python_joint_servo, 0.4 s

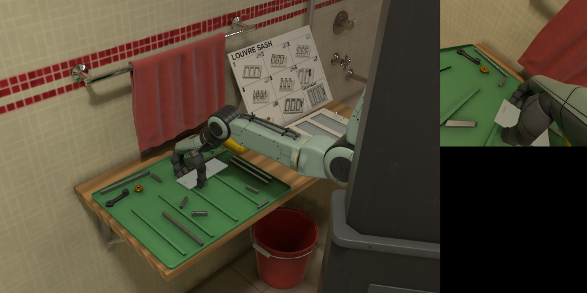R joints -61 7 83 -5 -53 8, 344 484 23, 0 0 -100, 59 81 1, 56, tips 19 16 149, 31 91 150, 8 91 150, -13 48 80. Torso joints 761. Base. Camera -695 205 832, 82 15 -55, 18 -98 0
arm.servo_j([-1.063, 0.124, 1.448, -0.091, -0.929, 0.148])
arm.gripper.move(0.056)
arm.move_thumb(0.019, 0.016, 0.149)
arm.move_index(0.031, 0.091, 0.150)
arm.move_middle(0.008, 0.091, 0.150)
arm.move_ring(-0.013, 0.048, 0.080)
torso.move(0.761)
base.move(0.000, 0.000, 0.000)

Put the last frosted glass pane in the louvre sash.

arm.servo_j([-1.069, 0.079, 1.442, -0.105, -0.887, 0.161])
arm.gripper.move(0.039)
arm.move_thumb(0.020, 0.023, 0.149)
arm.move_index(0.030, 0.085, 0.149)
arm.move_middle(0.008, 0.086, 0.149)
arm.move_ring(-0.013, 0.048, 0.074)
torso.move(0.759)
